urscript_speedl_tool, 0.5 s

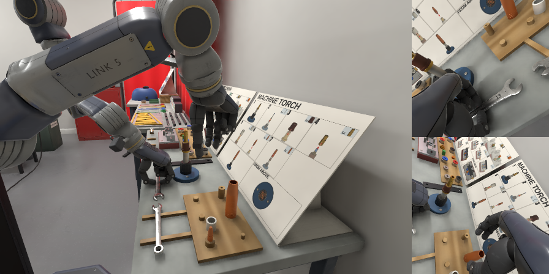R 6 145 378, -1 100 0, 42 0 91, 47, tips 15 16 125, 24 78 126, 6 78 126, -10 40 66, -22 39 59. L -134 332 518, 0 100 0, -97 0 -23, 2, tips 18 -34 106, 18 -58 107, 6 -44 68, -10 -41 61, -21 -40 55. Base. Camera 328, 1 32 95, 100 -4 0

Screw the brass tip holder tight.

speedl(in_tool([0.000, 0.000, 0.000, 0.00, 0.00, 0.00]), a=5) # right
rq_move(131) # right
set_thumb([0.000, 0.000, 0.000]) # right
set_index([0.000, 0.000, 0.000]) # right
set_middle([0.000, 0.000, 0.000]) # right
set_ring([0.000, 0.000, 0.000]) # right
set_little([0.000, 0.000, 0.000]) # right
speedl(in_tool([0.001, 0.000, -0.012, 0.00, 0.00, 0.00]), a=5) # left
rq_move(255) # left
set_thumb([0.000, 0.000, 0.000]) # left
set_index([0.000, 0.000, 0.000]) # left
set_middle([0.000, 0.000, 0.000]) # left
set_ring([0.000, 0.000, 0.000]) # left
set_little([0.000, 0.000, 0.000]) # left
set_base([0.000, 0.000, 0.000])
